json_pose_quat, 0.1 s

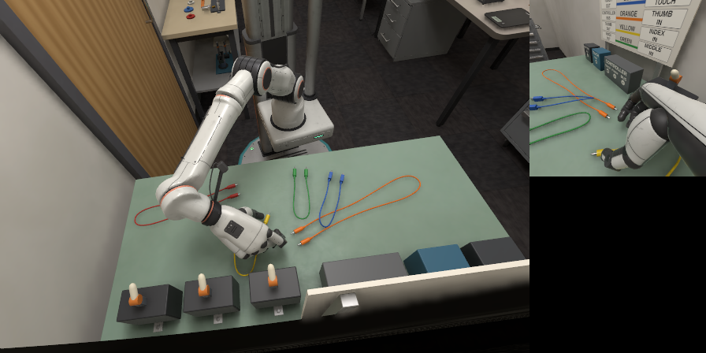R 626 -245 43, -24 45 -86, 88 47 1, 40, tips 22 17 176, 24 94 157, 9 62 105, -14 57 94, -30 56 85. Base. Camera 927 -283 748, -56 8 -82, 27 96 -9
{"arm": {"position": [0.626, -0.245, 0.043], "rotation": [0.228, -0.494, -0.828, -0.139], "gripper": 0.040, "thumb": [0.022, 0.017, 0.176], "index": [0.024, 0.094, 0.157], "middle": [0.009, 0.062, 0.105], "ring": [-0.014, 0.057, 0.094], "little": [-0.030, 0.056, 0.085]}, "base": [0.000, 0.000, 0.000]}

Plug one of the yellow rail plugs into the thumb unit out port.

{"arm": {"position": [0.620, -0.251, 0.042], "rotation": [0.240, -0.446, -0.853, -0.128], "gripper": 0.026, "thumb": [0.023, 0.031, 0.168], "index": [0.023, 0.102, 0.165], "middle": [0.009, 0.062, 0.106], "ring": [-0.014, 0.058, 0.093], "little": [-0.029, 0.056, 0.084]}}
